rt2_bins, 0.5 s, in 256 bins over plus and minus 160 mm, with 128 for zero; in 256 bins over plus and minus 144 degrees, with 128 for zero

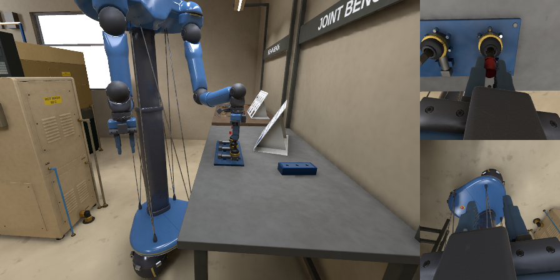R 364 -317 148, 0 0 -100, -34 -94 0, 38. L 496 175 133, 0 0 -100, 55 -84 0, 17. Base. Camera 1117 -533 424, -72 62 -31, 65 76 0

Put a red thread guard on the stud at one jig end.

0 128 128 128 128 128 128 152 128 128 106 128 128 128 255 128 128 128
